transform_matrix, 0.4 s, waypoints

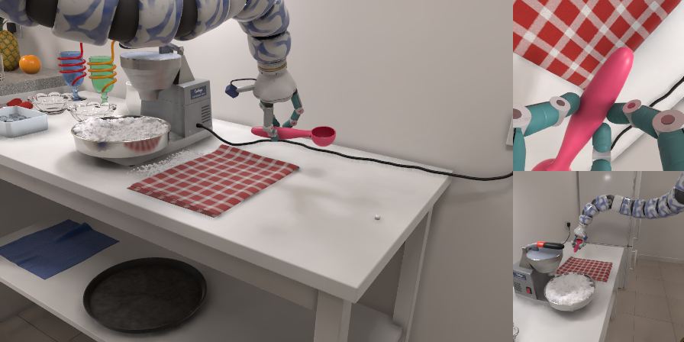R 751 -370 111, 37 7 -93, 91 17 37, 23, tips 0 -27 147, 11 11 144, -12 11 144. Camera -137 -893 406, 78 51 -36, 56 -83 3
matrix: -0.184 0.911 0.368 0.751 0.983 0.171 0.069 -0.370 0.000 0.374 -0.927 0.111; gripper: 0.023; thumb: 0.000 -0.027 0.147; index: 0.011 0.011 0.144; middle: -0.012 0.011 0.144

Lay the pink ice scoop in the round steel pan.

matrix: -0.277 0.864 0.421 0.663 0.961 0.250 0.118 -0.250 -0.003 0.437 -0.899 0.129; gripper: 0.008; thumb: 0.000 -0.009 0.139; index: 0.010 -0.002 0.140; middle: -0.009 -0.003 0.139
